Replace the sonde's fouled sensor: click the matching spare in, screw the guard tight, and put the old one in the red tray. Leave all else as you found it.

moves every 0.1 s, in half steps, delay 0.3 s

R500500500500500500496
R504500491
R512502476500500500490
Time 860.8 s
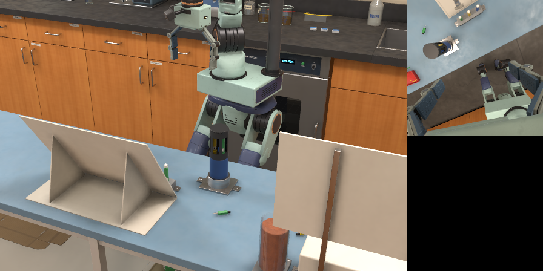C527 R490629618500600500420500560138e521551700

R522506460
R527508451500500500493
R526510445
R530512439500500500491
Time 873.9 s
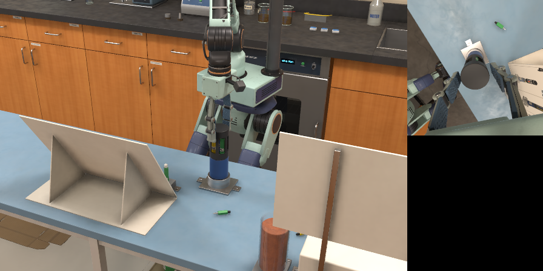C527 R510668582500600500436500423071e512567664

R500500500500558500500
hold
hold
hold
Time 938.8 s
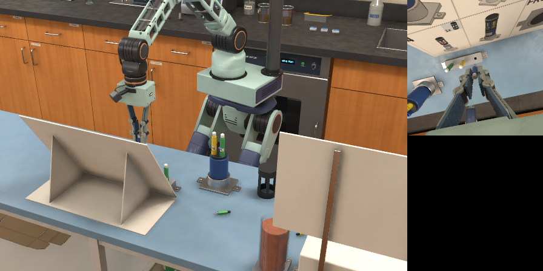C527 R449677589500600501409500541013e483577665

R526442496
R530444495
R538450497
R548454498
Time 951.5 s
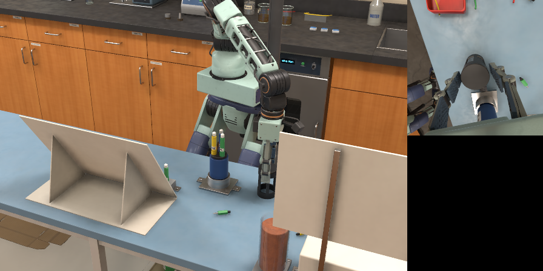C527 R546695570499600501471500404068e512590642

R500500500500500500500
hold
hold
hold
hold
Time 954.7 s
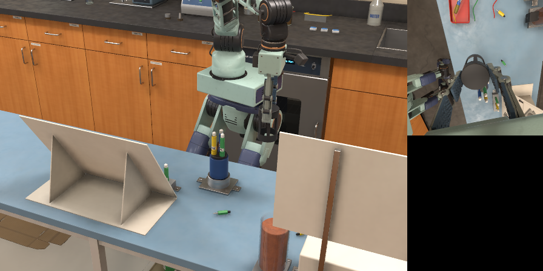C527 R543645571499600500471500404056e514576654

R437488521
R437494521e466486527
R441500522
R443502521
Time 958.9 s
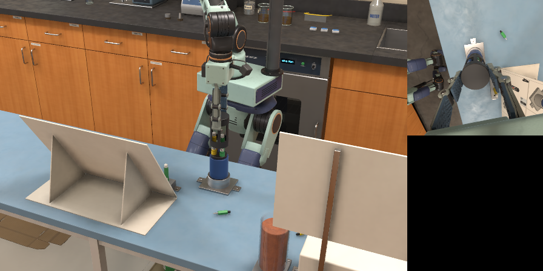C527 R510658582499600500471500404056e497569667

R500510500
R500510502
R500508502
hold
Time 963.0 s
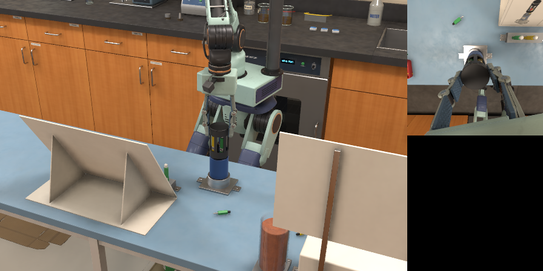C527 R510667582500600501403500523056e507568665

R502506499500590500500
R502506499500588500500
R502506499500586500500
R502506499500582500500
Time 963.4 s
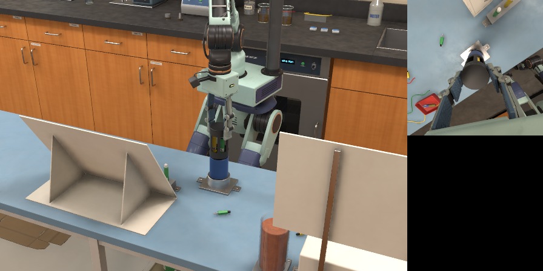C527 R509667582501600500439500579056e511567665

R502506499500582500500
R502506499500578500500
R503506497500574500500
R503504497500570500500
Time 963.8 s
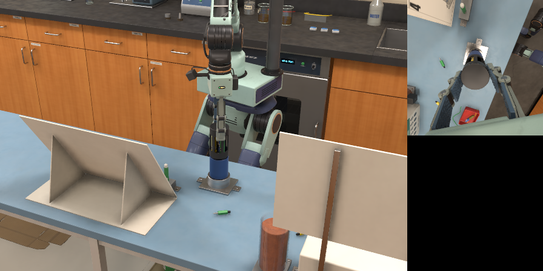C527 R509667582501600500498500600056e515566664

R503506497500566500500
R501506496500560500500
R501506496500550500500
R501506496500528500500
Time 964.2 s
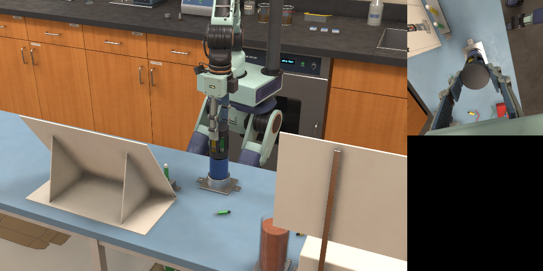C527 R509667582500600499553500585056e519566664

hold
hold
R500500498
hold
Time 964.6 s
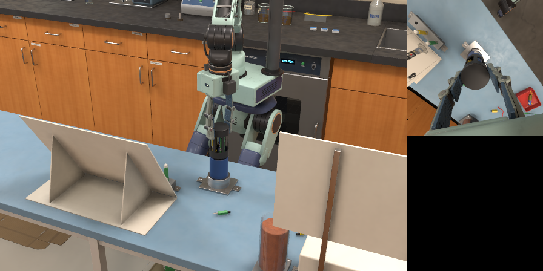C527 R509667582500600499578500562056e521567664

hold
hold
hold
R500500500
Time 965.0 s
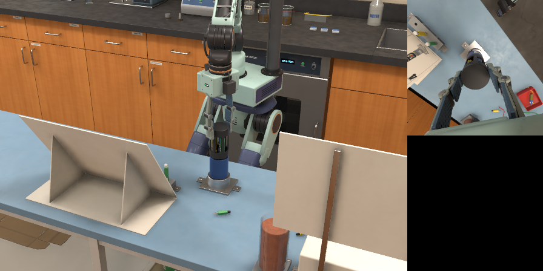C527 R509667582500600499579500562056e521566664

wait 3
R500500500500500500515
R500500500500500500512
hold
hold
R500500500500490500500
R500502498500466500500
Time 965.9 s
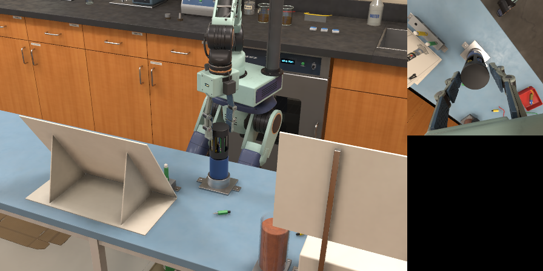C527 R509667582500600499579500562068e521566664

R500502498500444500500
R500502500500430498500
R500500500500424500500
R500500500500422500500
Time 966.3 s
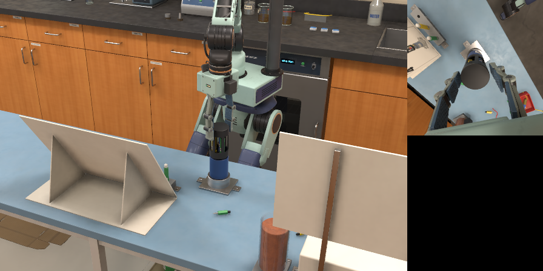C527 R509667582500600499571500570068e521566664

R502500500500418500500
R500500500500414500500
R500500500500410500500
R500500500500408500500
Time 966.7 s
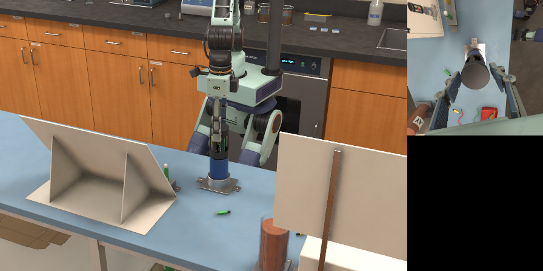C527 R509667582500600500522500597068e517566664

R500502500500404500500
R500502500500402500500
R500500500500400500500
R498500500500400500500
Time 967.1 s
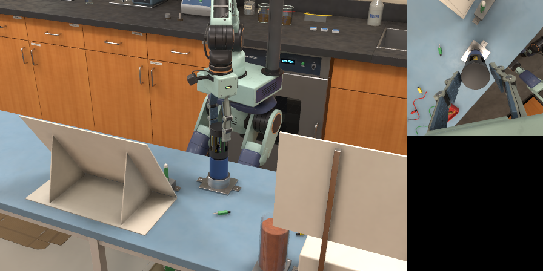C527 R510667582500600500448500585068e513566665

R498502500502398500500
R500502500502396500500
R500500500500398500500
R500498502500396500500
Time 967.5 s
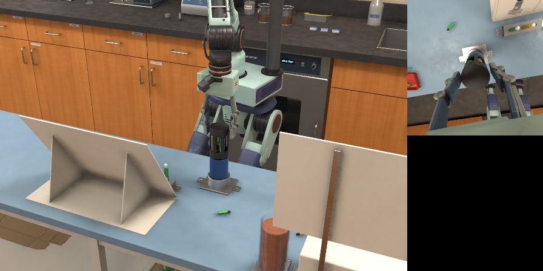C527 R510667582500600500403500525068e509567665

R500500500500398500500
R500500500500400500500
R500500500500400500500e469510499
R500500500500402500500
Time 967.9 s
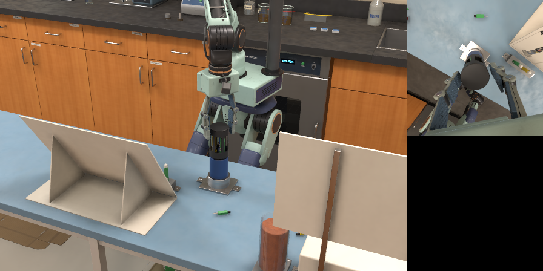C527 R510667582499600501410500457068e504568665

R500500500500404500500
R502500500500408500500
R500500500500410500500
R500500500500414500500
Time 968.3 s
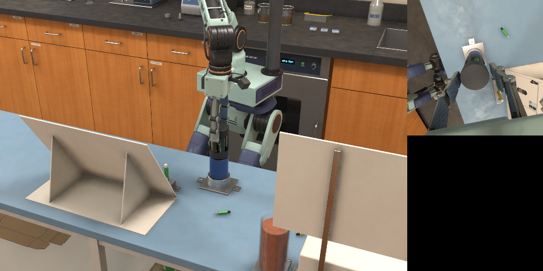C527 R510667582499600500472500404068e498570665

R500500500500418500500
R500500500500422500500
R500500500500428500500
R500500500500434500500
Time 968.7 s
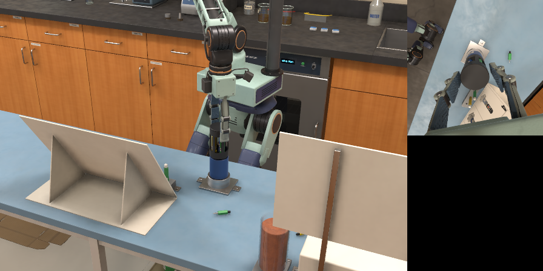C527 R510667582499600499539500408068e493572665

R500500500500446500500
R500500500500472500500
R500500500500492500500
hold
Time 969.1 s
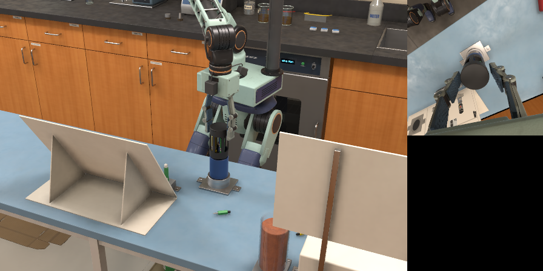C527 R510667582500600499581500441068e489574664

R500500500500500500480
hold
hold
hold
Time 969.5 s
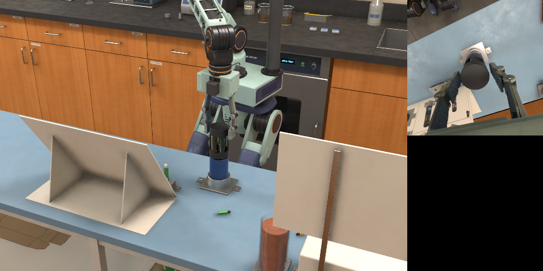C527 R510667582500600499585500447068e488575664

hold
hold
hold
R500500498500502500490
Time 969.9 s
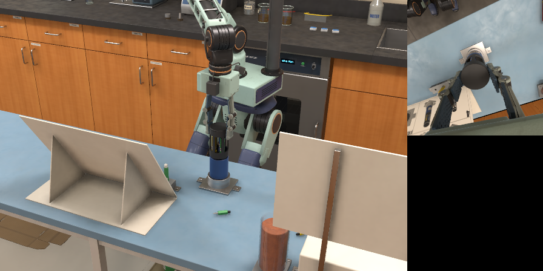C527 R510667582500600499585500447056e488575664

hold
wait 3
R500502500500508500500
R500502500500530500500
R500504498500552500500
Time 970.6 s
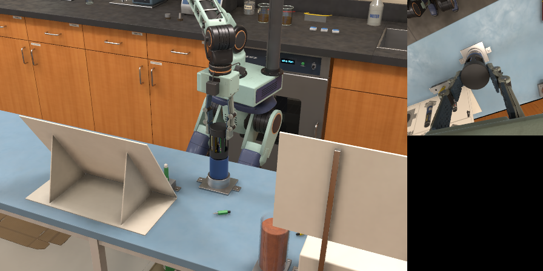C527 R510667582500600499585500447056e488575664

R500504498500562500500
R500504498500566500500
R500504498500570500500
R502504499500574500500
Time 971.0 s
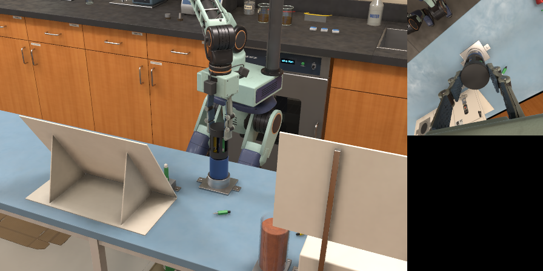C527 R510667582499600499567500426056e490574664

R502504499500578500500
R500504498500578500500
R500504498500582500500
R502504499500586500500
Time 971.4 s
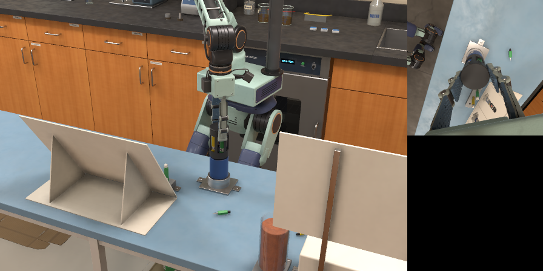C527 R510667582499600500518500402056e494572664

R502504499500588500500
R500504498500590500500
R500504498500590500500
R500504498500592500500
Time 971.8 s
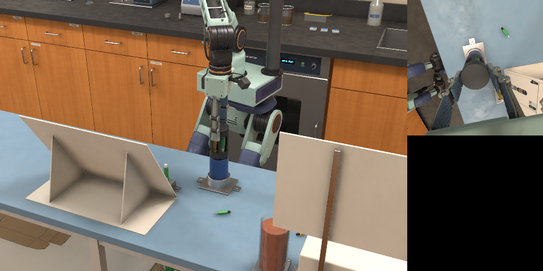C527 R510667582499600500465500406056e499570665

R500504498500594500500
R500504498500596500500
R500504498500594500500
R500506498500592500500
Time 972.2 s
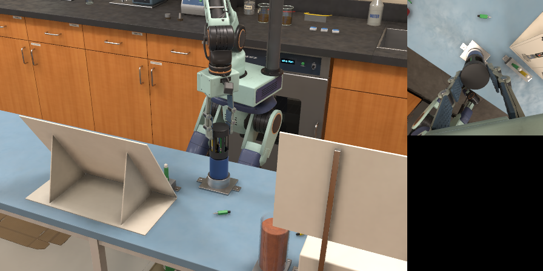C527 R510667582500600501409500458056e504568665

R500504498500592500500
R500504498500594500500
R500504498500594500500
R500504498500592500500
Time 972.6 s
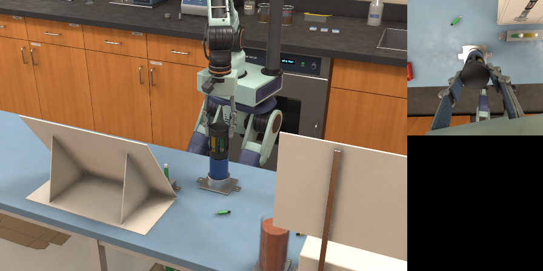C527 R510667582500600501404500527056e508567664

R500504498500594500500
R500504498500590500500
R500504498500588500500
R500506498500586500500
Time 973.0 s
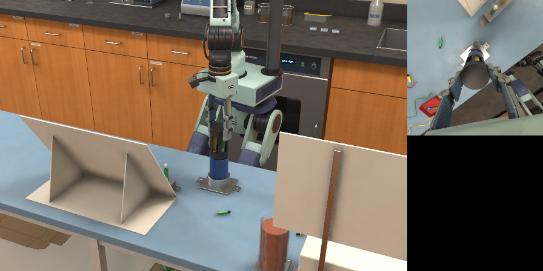C527 R509667582501600501444500583056e513567664

R500504498500584500500
R500504498500580500500
R500504498500578500500
R500506498500574500500
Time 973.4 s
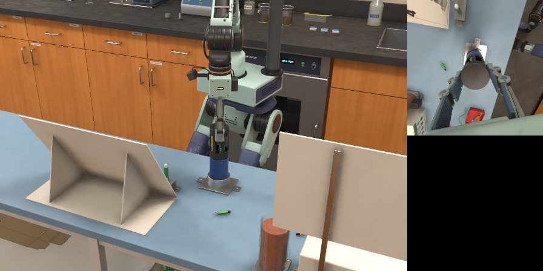C527 R509668582501600500507500600056e517567664

R500504498500570500500
R500504498500566500500
R500506500500562500500
R500506500500552500500
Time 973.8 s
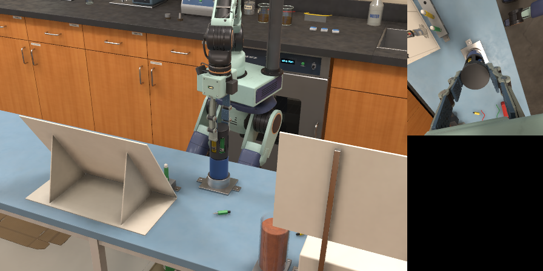C527 R509668582501600500560500580056e521567663

R500506498500528500500
hold
R500504500500502500500
hold
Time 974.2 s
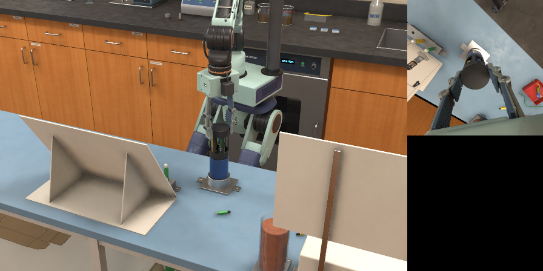C527 R509668582501600499588500548056e524567663

hold
R500504498500500500514
R500504498500500500512
hold
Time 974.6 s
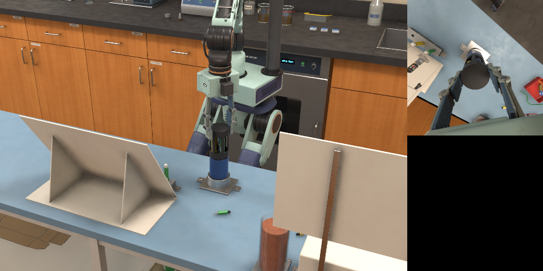C527 R509668582501600499588500547056e524567663

R500502502
R500500502500490500500
R498500500500466500500
R498498500500444500500
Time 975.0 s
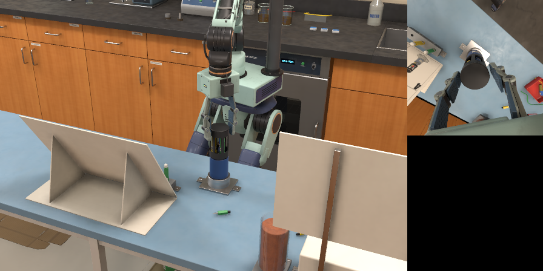C527 R510668582501600499588500547068e524567663

R500498500500430500500
R502500500500422500500
R500502500500420500500
R498500500500414500500
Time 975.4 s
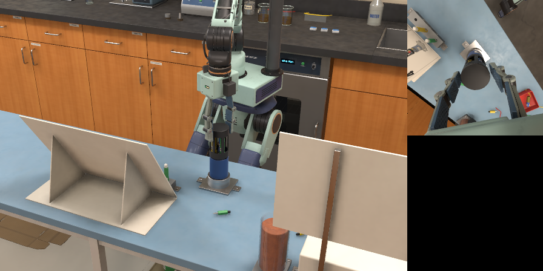C527 R509668582501600499570500571068e522567663

R500500500500410500500
R500500500500408500500
R500500502500406500500
R500500502500402500500
